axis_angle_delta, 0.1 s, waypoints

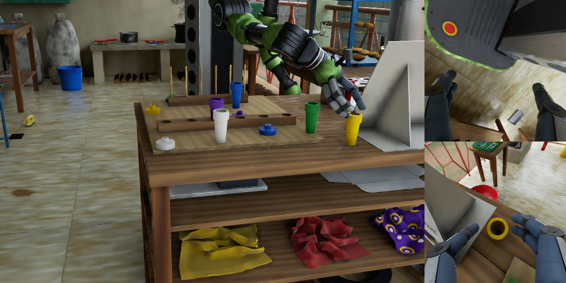R 832 -252 898, 69 15 -71, 22 -98 0, 56, tips 0 -37 146, 12 36 146, -12 36 147. L 37 206 525, -38 -14 -91, -86 -31 41, 126, tips 0 75 145, 12 -74 147, -12 -74 146. Base. Camera 1486 -1169 1179, -76 55 -33, 58 81 1

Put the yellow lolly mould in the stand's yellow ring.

right position: -0.1 -0.2 -1.8; rotation: -0.15 -0.28 -0.95 0.3; gripper: 5.1; thumb: 0.0 0.4 0.0; index: 0.0 -0.4 0.0; middle: 0.0 -0.4 0.0
left position: 0.0 0.0 0.0; thumb: 0.0 0.0 0.0; index: 0.0 0.0 0.0; middle: 0.0 0.0 0.0
base: 0.0 0.1 0.0
